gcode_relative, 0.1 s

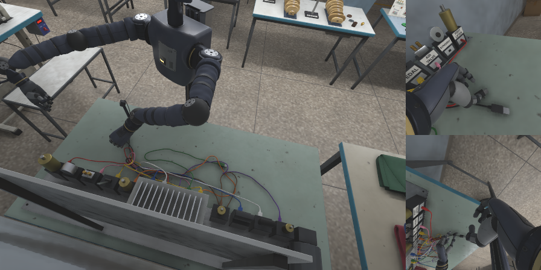R 656 -242 154, -24 91 -34, 9 -33 -94, 10, tips 18 29 107, 18 65 108, 6 43 74, -10 41 66, -22 40 59. L 522 48 30, -5 -32 -94, -99 15 0, 21, tips 15 -22 124, 16 -72 125, 6 -43 74, -10 -40 66, -21 -39 60. Base. Camera 684 677 862, -46 -34 -82, -65 76 5

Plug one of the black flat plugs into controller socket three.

T2 G91 G1 X-1.6 Y0.6 Z0.8 A0.0 B0.0 C0.0 S20.9
